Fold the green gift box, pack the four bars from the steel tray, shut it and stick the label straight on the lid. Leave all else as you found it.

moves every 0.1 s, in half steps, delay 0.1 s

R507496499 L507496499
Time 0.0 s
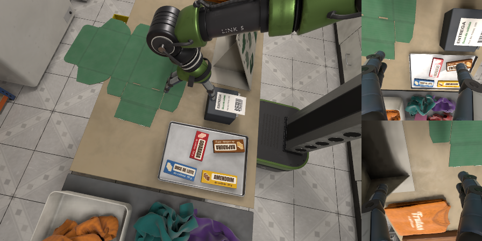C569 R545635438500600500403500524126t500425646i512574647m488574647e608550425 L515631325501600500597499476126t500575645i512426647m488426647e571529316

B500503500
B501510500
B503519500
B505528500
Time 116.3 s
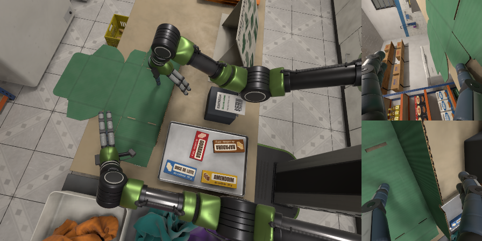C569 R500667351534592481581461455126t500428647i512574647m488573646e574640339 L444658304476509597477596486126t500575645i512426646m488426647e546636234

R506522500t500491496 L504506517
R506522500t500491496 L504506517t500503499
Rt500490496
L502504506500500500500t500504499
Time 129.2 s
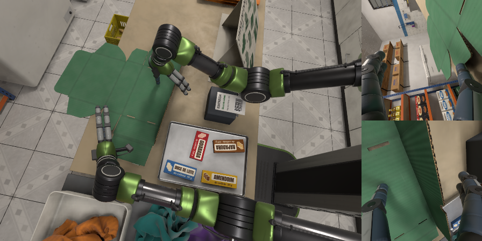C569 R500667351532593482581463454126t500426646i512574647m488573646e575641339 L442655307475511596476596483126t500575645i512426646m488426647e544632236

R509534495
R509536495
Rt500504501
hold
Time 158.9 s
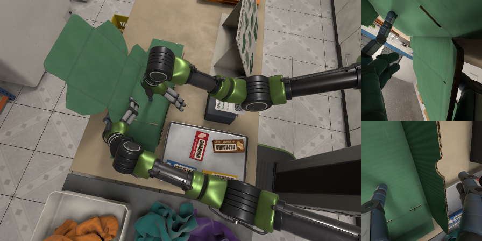C569 R495668333532594485586465463126t500425645i512574647m488573646e573640329 L454663325501529596411544488084t500551646i512451647m488451647e551639244

L511502488492522531500
L508502488492522531500
L507504486492522531500
L505504488491522529500
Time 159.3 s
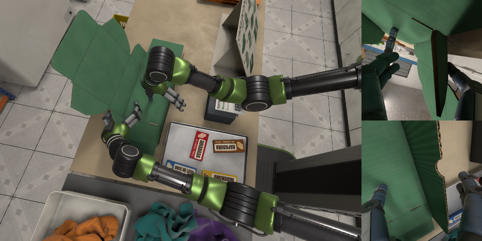C569 R495668333532594485586465463126t500425645i512574647m488573646e573640329 L456664323508535593403526499083t500551646i512451647m488451647e550639243

L506502492494514521500
Lt500497500
hold
Rt500511504
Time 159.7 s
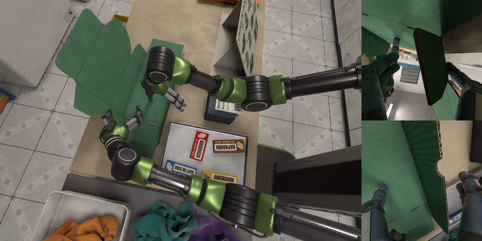C569 R495668333531594485586465463126t500425645i512574647m488573646e573640329 L457664321512540591401513508083t500551646i512451647m488451647e550639242

L500500500500500500500
hold
hold
Lt500501500i500508500m500508500
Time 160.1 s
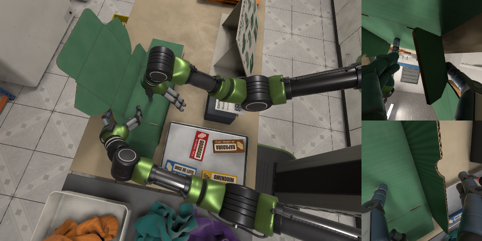C569 R495668333531594485586465463126t500425645i512574647m488573646e573640329 L457664321513540591401512508083t500550645i512451647m488451647e550638242

Li500519500m500519500
Li500520499m500520499
Lt500501500i500522497m500522497
Lt500487500i500521495m500521495
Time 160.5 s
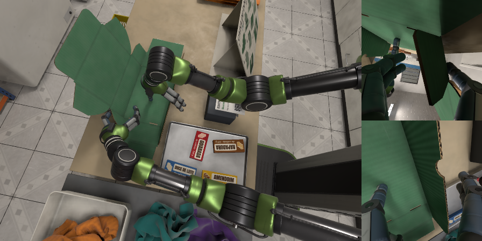C569 R495668333531594485586465463126t500425645i512574647m488573646e573640329 L457664321513540591401513508070t500552645i512466647m488466647e550638242

Lt500478500i500521494m500521494
Li500520492m500520492
Li500519491m500519491
L504502502i500518489m500518489
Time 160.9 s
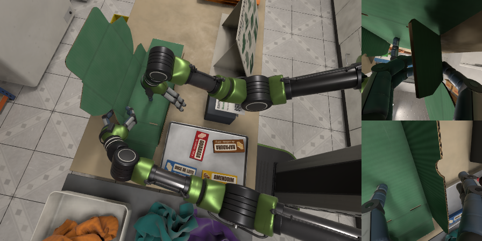C569 R494668333531594485586465463126t500425645i512574647m488573646e573640329 L457664321512540591401512508032t500539646i512491640m488491640e549638242

Li500517488m500517488
Li500515487m500515487
Li500510489m500510489
Li500507490m500506491
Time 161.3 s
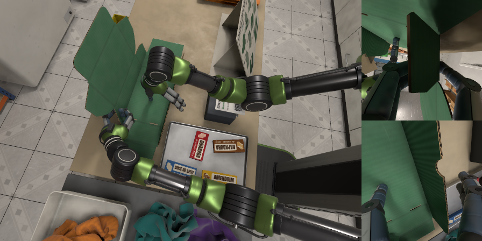C569 R494668333531594485586465463126t500425645i512574647m488573646e573640329 L457664321512540591401512508008t500537646i512512626m488512626e550638242

Rt500510504 Li500507489m500503493
Li500507488
Li500506488
Li500504490
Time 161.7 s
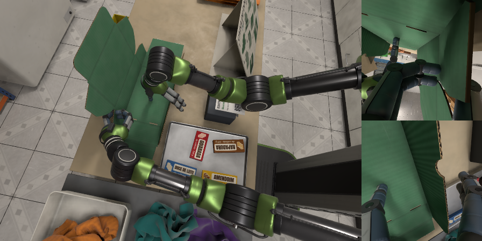C569 R495668333531594485586465463126t500425646i512574647m488573646e573640329 L457664321512540591401512508001t500537646i512519615m488518616e550638242

Li500501496
Li500497505
Lt500490499i500499494m500503491
Lt500485498i500499494
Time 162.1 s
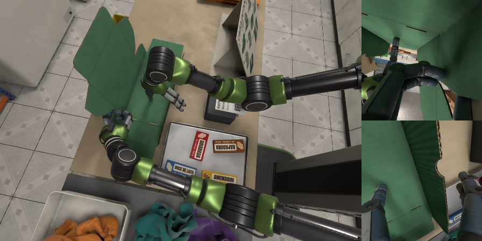C569 R495668333531594485586465463126t500425646i512574647m488573646e573640329 L457664321512540591401512508000t500537646i512522608m488518616e550638242

Lt500480496i500501492m500503491
Lt500479495i500501492m500501492
Lt500479494i500501498m500503490
Rt500510504 Lt500480494i500500501m500505487
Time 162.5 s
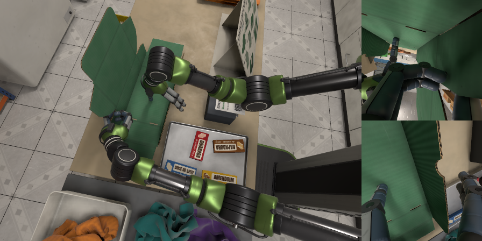C569 R494668333531594485586465463126t500425646i512574647m488573646e573640329 L456664321512540591401512508000t500530646i512521601m488519608e550638242

hold
Lt500508502i500501506m500501503
Rt500509504 Lt500515503i500503505m500499506
Lt500518502i500503504
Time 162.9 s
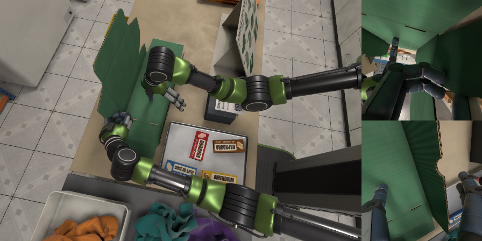C569 R495668333531594485586465463126t500425646i512574647m488573646e573640329 L457664321512541591401512508000t500526645i512520600m488523598e550638242

Li500502502
Rt500509503 Lt500497499i500500499
Lt500487498
Li500499498
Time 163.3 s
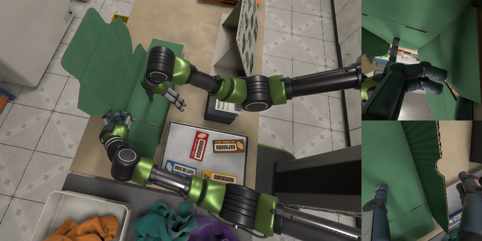C569 R495668333531594485586465463126t500425646i512574647m488573646e573640329 L457664321512540591401512508006t500545647i512523605m488522603e550638242

hold
hold
Rt500508502
hold
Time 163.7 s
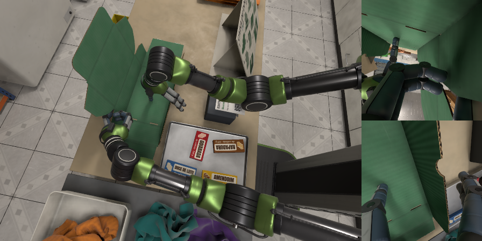C569 R495668333531594485586465463126t500425646i512574647m488573646e573640329 L457664321512540591401512508000t500537645i512522603m488522603e550638242

hold
hold
hold
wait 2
Rt500508504 L507500496498508501500
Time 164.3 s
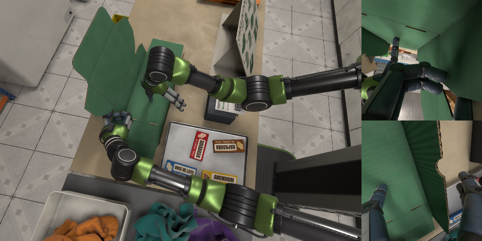C569 R495668333532594485586465463126t500425645i512574647m488573646e573640329 L457664321512540591401512508000t500537645i512522603m488522603e550638242

L512498492497516503500
L515498493495516504500
L515500495497512503500
L516500497500508503500
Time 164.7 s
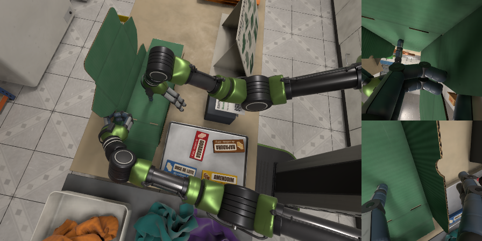C569 R495668333532594485586465463126t500425646i512574647m488573646e573640329 L458664320518542589402510515000t500537645i512522603m488522603e548636241

L516500497i500499500
L517500498
Rt500507503 L519498497500500500500
L521498497500498500500
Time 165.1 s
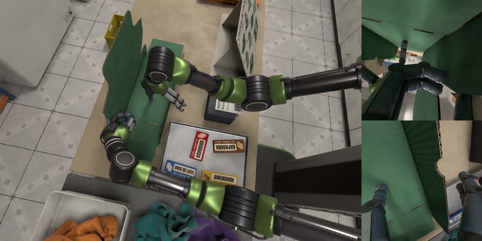C569 R495668333532594485586465463126t500425646i512574647m488573646e573640329 L461664319520542589402509517000t500537645i512521603m488522603e549638241

L523500499i500501500
L518500500m500499500
hold
Rt500507502 Lm500499499
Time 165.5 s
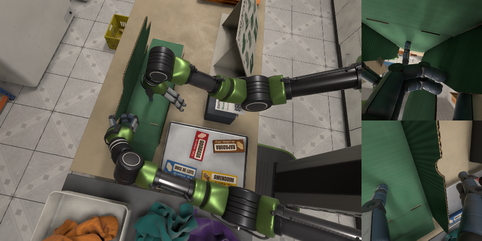C569 R495668333532594485586465463126t500425646i512574647m488573646e573640329 L463664319518542589402509516001t500539646i512521603m488521603e553643240

Li500501499
hold
hold
hold
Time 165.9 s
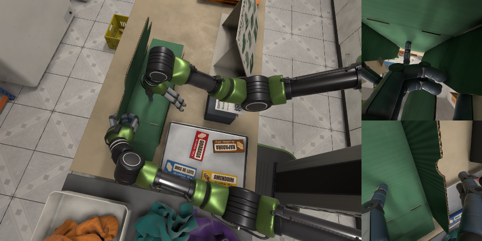C569 R495668333532594485586465463126t500425645i512574647m488573646e573640329 L464664319518542589402509516001t500539646i512522603m488521603e553644240

L510500502500498500500
Rt500506503 L514502501500494500500
L518502500500492500500
L521502500498492501500m500502500
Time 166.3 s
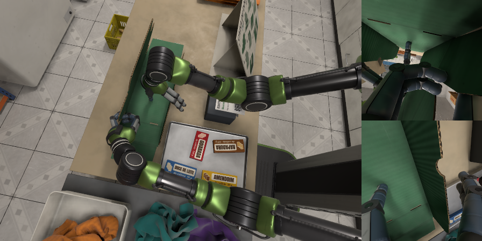C569 R495668333532594485586465463126t500425646i512574647m488573646e573640329 L465664319516541590401509514002t500540646i512522602m488520603e554645240

L520504501497494500500m500503500
L518504503499494498500i500499500m500503500
Rt500504501 L520506504499492498500
L521508503499492498500
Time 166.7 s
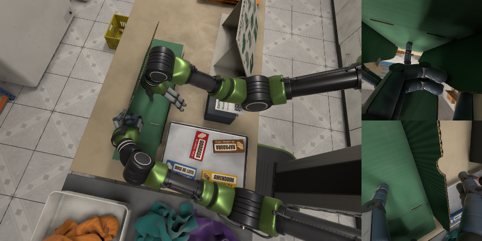C569 R495668333532594485586465463126t500427646i512574647m488573646e573640329 L467664318512541590401509509003t500542646i512522602m488523603e559650239

R513530500t500503501 L518506503m500499500
Rt500502501
Rt500500501
L507506505
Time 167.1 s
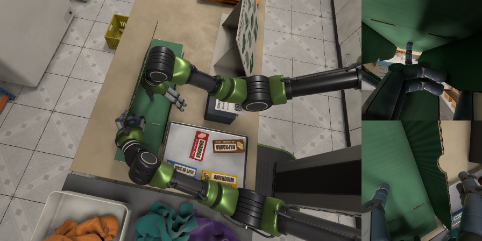C569 R495668333532594485586465462126t500428647i512574647m488573646e573640329 L468664318508541591401509505003t500542646i512521602m488523602e562653239

Rt500499500
Rt500498499
R510532499t500498499 L507508505
R508536501t500497499 L508512503496502498500
R508538501 L511514504493500498500
Rt500496498 L513516502492498499500
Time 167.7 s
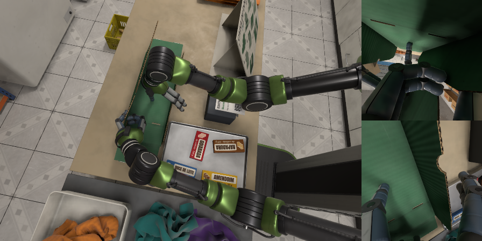C569 R495668333532594485586465462126t500428647i512574647m488573646e573640329 L469664318508541591401508505003t500542646i512521602m488523602e562653239

L515516503490496498500
Rt500494497 L515516503490496498500m500498501
L518518503492496497500m500497502
Rt500493497 L520518504490498495500m500496503
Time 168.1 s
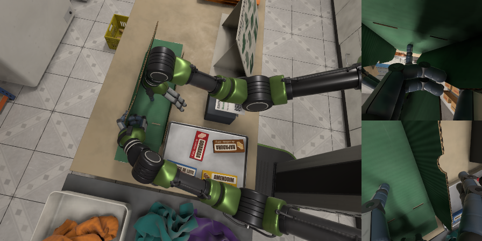C569 R495668333531594486586466462126t500429647i512574647m488573646e573640329 L470665318506544590400507503004t500543646i512521602m488523602e564655239

Rt500492497 L521520503489498496500m500495504
Rt500491497 L521522503488498495500m500494506
Rt500490496 L520522504488498495500m500493507
Rt500489496
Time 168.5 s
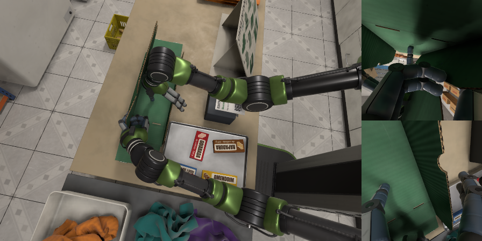C569 R495668333531594486586466462126t500429647i512574647m488573646e573640329 L471666318504546589400507501006t500544646i512521602m488522601e566656239

Rt500488495
L514518507
Rt500487494
Rt500486493
L511516506
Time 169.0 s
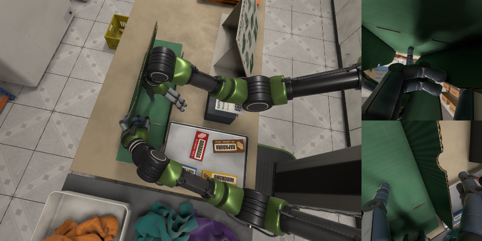C569 R495668333531594486586465462126t500429647i512574647m488573646e573640329 L472666318503546589400507500007t500545646i512521602m488520602e566657239

Rt500485492 L507512508493502495500
Rt500484492 L502510509
L498506510495502494500
Rt500484492 L495504510495502494500
Rt500484492 L494502511496502495500
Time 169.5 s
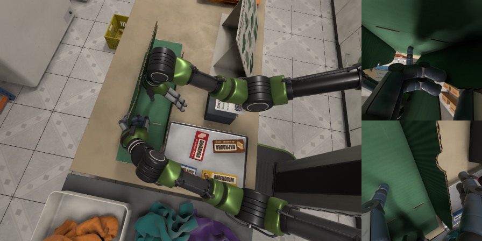C569 R496668333532594486586465462126t500428646i512574647m488573646e573640329 L471666318504546589400507501006t500543646i512521602m488519602e565656239

Rt500484492 L489502509499502496500i500501500m500499503
Rt500483492 L488502508500502494500m500501500
L485502507502504496500i500501501m500503499
L482500507503504495500i500501501
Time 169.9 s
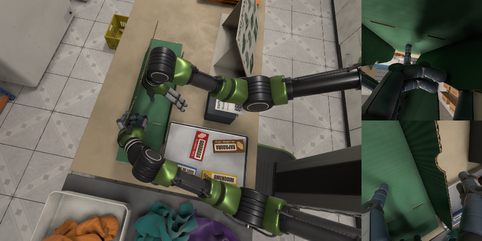C569 R496668333532594485586465462126t500427646i512574647m488573646e573640329 L469665318505545589400508501005t500541645i512521603m488516605e563654239

Rt500483491 L481500509502502493500t500492500
L478498508502498490500m500502499
Rt500483491 L479498510500494487500
Rt500482491 L478500511498492486500i500499499
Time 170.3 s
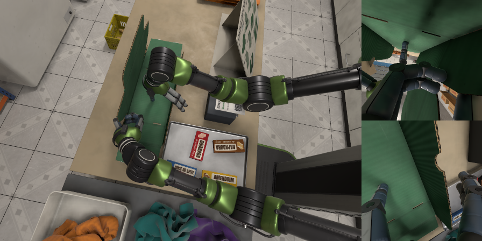C569 R496668333532594485586465462126t500426646i512574647m488573646e573640329 L466664319507543590401511502000t500538646i512522604m488519604e559650240

L478500511498490486500i500499498m500501500
Rt500482490 L479502513498486483500m500501501
L479500513499482480500t500495499i500500499
L481498514499480480500t500494499i500500501
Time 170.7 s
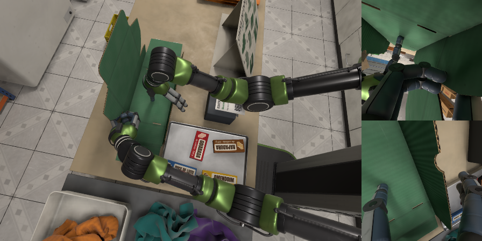C569 R496668332532594485586465462126t500425646i512574647m488573646e573640329 L462663320505543590402520496000t500535646i512521602m488520604e556647242

Rt500482490 L481498514499480480500t500493498
L481496514500482484500t500494499
L482498513498484486500t500494498
Rt500489493 L485498510500486487500i500501501m500501501
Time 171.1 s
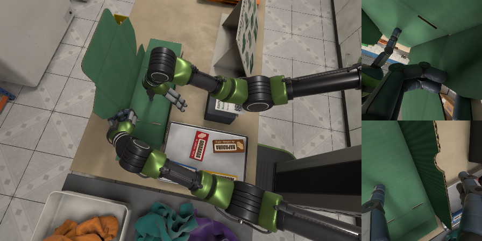C569 R496668332532594485586465462126t500420643i512574647m488573646e573640329 L459662322499543590406532484000t500531645i512521602m488521605e555644244

Rt500493495 L489496509499488490500
Rt500495496 L492498507500492494500m500501501
Rt500497498 Li500501501
Rt500498499 Lm500501500
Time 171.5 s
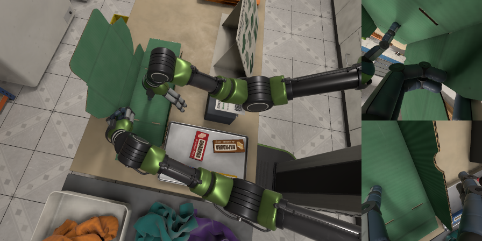C569 R495668333531594486586465462126t500416641i512574647m488573646e573640329 L457662323495543590410538477000t500530644i512521603m488521606e554643245

Rt500499500 L500500503
Rt500501501
Rt500502501 Lt500517501i500499500
Rt500504502 Lt500529499
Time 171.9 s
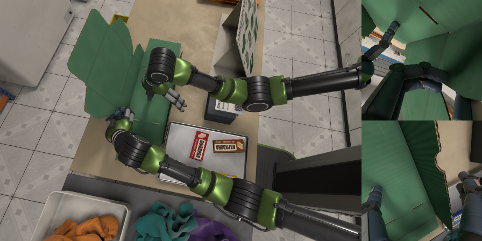C569 R495668333531594486586466462126t500418642i512574647m488573646e573640329 L456662323494543590410538476000t500531644i512522603m488522606e554643245

Rt500505503 Lt500531498i500499499
Rt500506503 Lt500516498
Rt500507504 Lt500499500
Rt500508504 Lt500482501
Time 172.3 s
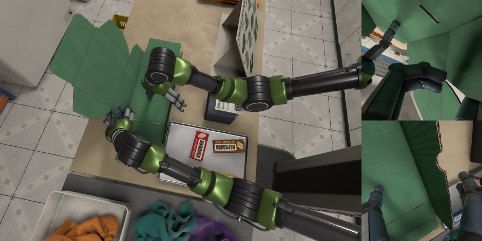C569 R495668333531594486586466462126t500419642i512574647m488573646e573640329 L456661324495543590410538477022t500560643i512521602m488522606e554643245

Rt500509504 Lt500469500i500500501
Rt500510505 Lt500469497
Rt500511505 Lt500473496
Rt500511505 Lt500488499
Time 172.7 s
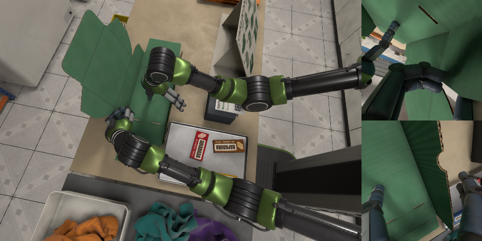C569 R495668333531594486586466462126t500420643i512574647m488573646e573640329 L456662323495543590410538476000t500530643i512521603m488522605e554643245

Rt500512505 Lt500506503i500501500
Rt500513505 Lt500522503
Rt500514505 Lt500533500i500502499
Rt500515506 Lt500529497i500501500
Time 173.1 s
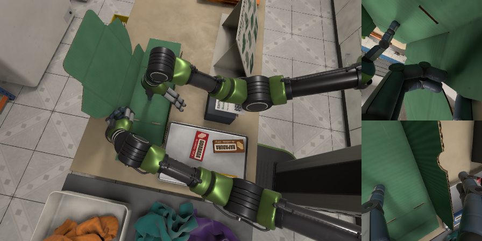C569 R494668333531594486586466462126t500421644i512574647m488573646e573640329 L456662323494543590410538476003t500541646i512522603m488522606e554643245

Rt500515506 Lt500520495i500499500
Rt500516506 Lt500502497i500499500
Lt500483499
Rt500517506 Lt500469501
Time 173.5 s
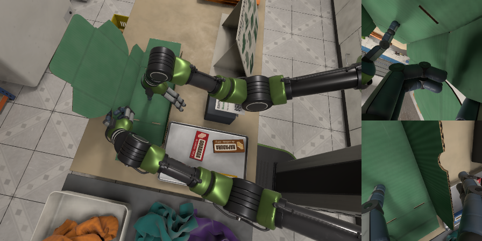C569 R494668333530594486586466462126t500421644i512574647m488573646e573640329 L456662324495543590410538477023t500562642i512521603m488522606e554643245

Rt500518506 Lt500468498
R516534497t500518507 L501502502t500473498
Rt500518507 Lt500481500
R516536497t500519507e492476507 Lt500498504e498484501
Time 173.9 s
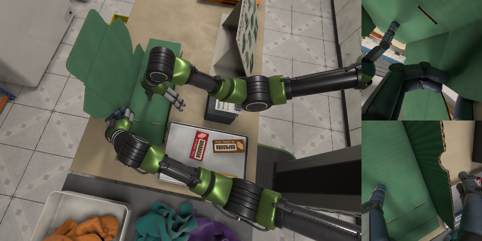C569 R494668333530594486586467462126t500422644i512574647m488573646e573640329 L456662323494543590410538476000t500529642i512521603m488522606e554643245

R516536497e494466505 Lt500511505e500474500
Rt500520507e497458505 L503502503t500524503i500501500e500462500
Re497454505 L501504502t500532498e500460500
Rt500520507e497452505 Lt500524496e500456500
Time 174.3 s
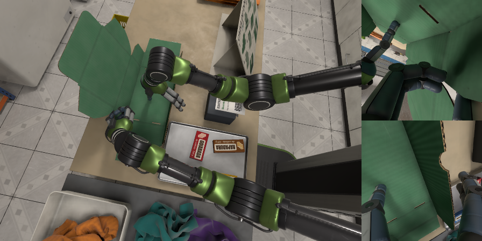C569 R494668333530594486586467462126t500423645i512574647m488573646e574637329 L456662324495543590410538477006t500545647i512521603m488522606e555640245

Re497452505 Lt500514493e500456500
Rt500521506e494452505 L500502500t500500495e498458501
R520534496e494456505 Lt500497496e498462501
Re491460505 L501500502t500498498e498470501
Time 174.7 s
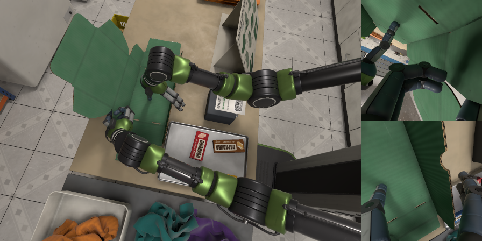C569 R494668333530594486586467462126t500424645i512574647m488573646e575632329 L456662324495543590410538477022t500561641i512522603m488522606e555632245

L501498502e497478500
Rt500521507 Le497488500
hold
Rt500521507
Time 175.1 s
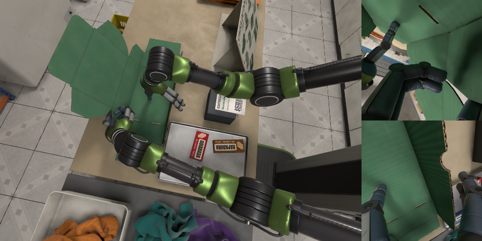C569 R494668333530594486586467462126t500424645i512574647m488573646e576628329 L456662324495543590410538477022t500560639i512522603m488522606e555628245

L500500500
Rt500522507
hold
R520528496t500522507 L502500499501502502500
R523514496 L503500497504506505500
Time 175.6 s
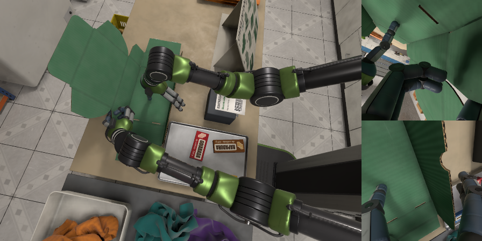C569 R494668333530594486586467462126t500424645i512574647m488573646e576629329 L456662324495543590410538477022t500560639i512522603m488522606e555628245

R524498498t500523507 L503500495509508508500
R521482497 L503500495511510509500
R517476496495498488500t500510503 L503498492512510511500
R516484488501496504500t500497499 L503496492510512512500
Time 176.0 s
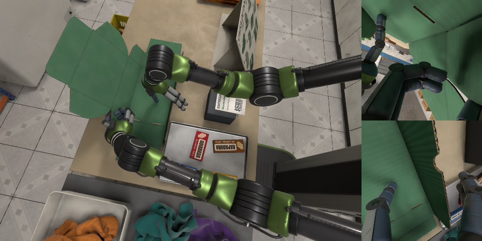C569 R497667333536592484584461463113t500444651i512574647m488573646e576628329 L456662323498539592408534483022t500561639i512522603m488522606e555629244

R520500480506492516500t500484495 L506496492510512512500
R523514475508490522500t500482494 L506496492510510512500
R520518475509488526500 L506496492512510511500
R519522476511488528500t500493498 L505498490512510511500
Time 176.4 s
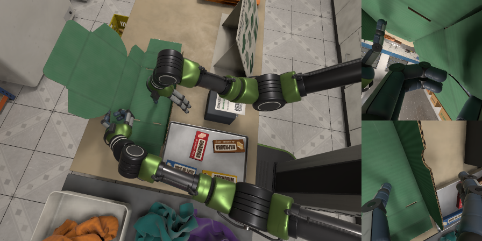C569 R499667330527596489589471466126t500429647i512574647m488573646e581634327 L457661322502533595404528492022t500561639i512522603m488522606e555629242

R519520479510490523500t500497499 L503496492512510511500
R514512485505494515500
hold
hold
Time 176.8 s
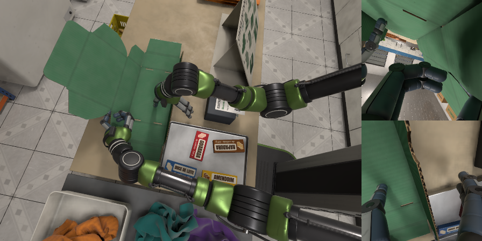C569 R502670326515599495594484470126t500425646i512574647m488573646e590643324 L457661321505527596403524499022t500561639i512522603m488522606e553628240

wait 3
L504496499
L507494499
hold
hold
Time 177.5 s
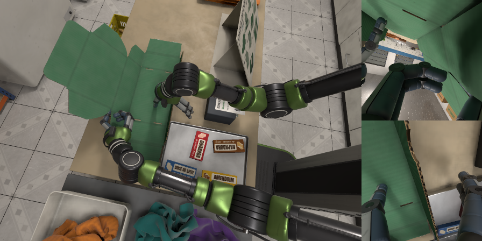C569 R502670326515599494594484470126t500425646i512574647m488573646e591643324 L457661321505527596403524499022t500561639i512522603m488522606e553628240

L504498499
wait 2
Lm500495511
Lm500490515
Lm500489515
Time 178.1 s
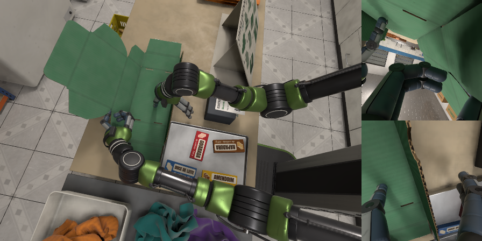C569 R502670326515599494594484470126t500425646i512574647m488573646e591643324 L458661321505527596403523499022t500561639i512522603m488522608e554629240

Lm500487514
Lm500485513
Lm500484512
Lm500483511
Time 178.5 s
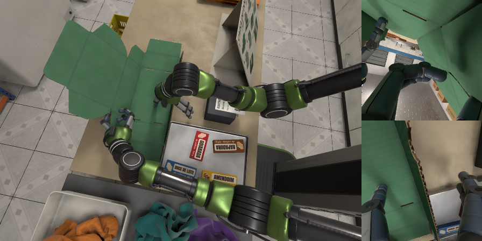C569 R502670326515599494594484470126t500425646i512574647m488573646e591643324 L458661321505527596403523499030t500561639i512522603m488507627e554629240

Lm500482509
Lm500481508
Lm500480507
Lm500479505
